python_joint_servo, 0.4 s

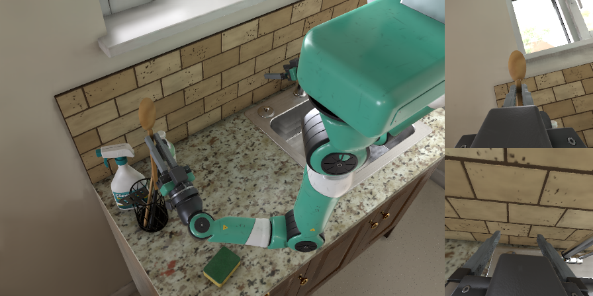R joints 0 13 100 0 -55 0, 535 -200 201, 84 0 -54, 0 -100 0, 80. L joints 52 -6 103 -67 55 73, 370 376 348, 92 -5 39, 1 -99 -15, 12. Torso joints 554. Base. Camera -240 612 1030, 53 -39 -75, -59 -81 0
right.servo_j([0.000, 0.224, 1.739, 0.001, -0.959, 0.000])
right.gripper.move(0.080)
left.servo_j([0.908, -0.108, 1.806, -1.165, 0.960, 1.275])
left.gripper.move(0.012)
torso.move(0.554)
base.move(0.000, 0.000, 0.000)

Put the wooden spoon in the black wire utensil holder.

right.servo_j([0.000, 0.220, 1.723, 0.000, -0.938, 0.000])
left.servo_j([0.908, -0.105, 1.784, -1.150, 0.966, 1.251])
left.gripper.move(0.000)
